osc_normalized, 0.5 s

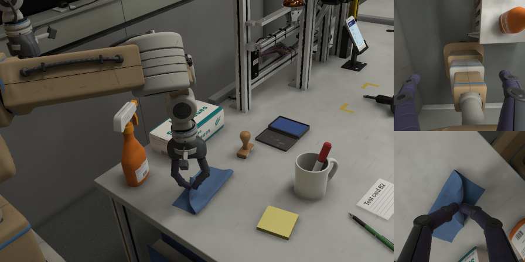R 412 -336 52, 1 0 -100, -59 80 0, 0, tips 0 -8 146, 0 8 146. L 281 46 275, 0 0 -100, 0 -100 0, 126, tips 0 75 146, 0 -74 147. Camera -85 -869 693, 59 59 -55, 66 -75 -9

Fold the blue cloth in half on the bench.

[0.139, -0.069, 0.091, 0.002, 0.003, -0.568, 0.99, 0.000, 0.000, 0.000, 0.000, 0.000, 0.000, 0.000, 0.000, 0.000, 0.000, 0.000, 0.000, -1.00, 0.000, 0.000, 0.000, 0.000, 0.000, 0.000]
